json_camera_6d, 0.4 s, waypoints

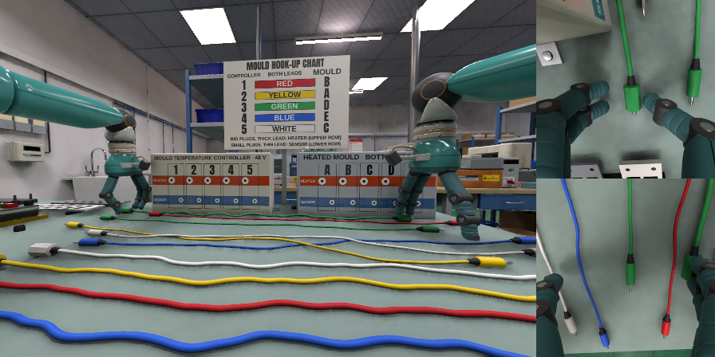R 316 76 348, 0 100 5, 9 -5 99, 126, tips 0 -76 145, 12 74 147, -12 74 146. L -397 78 510, 2 99 11, -29 11 -95, 34, tips 0 27 145, 12 -25 147, -12 -25 147. Base. Camera 124, 0 -100 -5
{"right": {"position": [0.316, 0.076, 0.348], "rotation": [-0.996, -0.003, 0.093, 0.093, -0.051, 0.994], "gripper": 0.126, "thumb": [0.000, -0.076, 0.145], "index": [0.012, 0.074, 0.147], "middle": [-0.012, 0.074, 0.146]}, "left": {"position": [-0.397, 0.078, 0.510], "rotation": [0.956, 0.013, -0.294, -0.294, 0.115, -0.949], "gripper": 0.034, "thumb": [0.000, 0.027, 0.145], "index": [0.012, -0.025, 0.147], "middle": [-0.012, -0.025, 0.147]}, "base": [0.000, 0.000, 0.000]}

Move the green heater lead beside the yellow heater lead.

{"right": {"position": [0.316, 0.077, 0.349], "rotation": [-0.996, -0.002, 0.092, 0.092, -0.044, 0.995], "gripper": 0.126, "thumb": [0.000, -0.075, 0.146], "index": [0.012, 0.073, 0.147], "middle": [-0.012, 0.073, 0.147]}, "left": {"position": [-0.397, 0.080, 0.504], "rotation": [0.968, 0.014, -0.252, -0.252, 0.124, -0.960], "gripper": 0.020, "thumb": [0.000, 0.020, 0.145], "index": [0.012, -0.016, 0.147], "middle": [-0.012, -0.016, 0.147]}, "base": [0.000, 0.000, 0.000]}
